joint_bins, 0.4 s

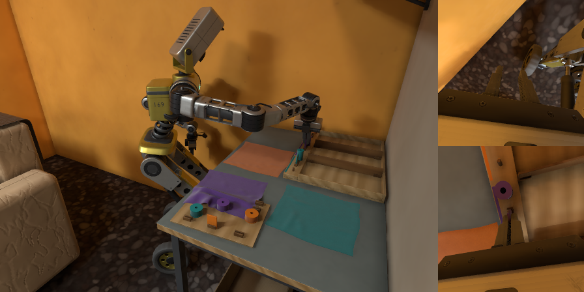R joints 83 29 -78 63 88 -81 -28, 596 -164 805, 13 23 -96, 87 -49 0, 3. L joints -63 15 0 126 0 -69 20, 30 288 510, -8 14 -99, 11 -98 -15, 30. Torso joints 263. Base. Camera 173 -1263 1321, 2 90 -44, 100 -3 -1

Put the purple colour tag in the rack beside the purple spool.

126 128 128 128 127 130 128 8 128 128 128 128 128 128 128 70 128 128 128 128
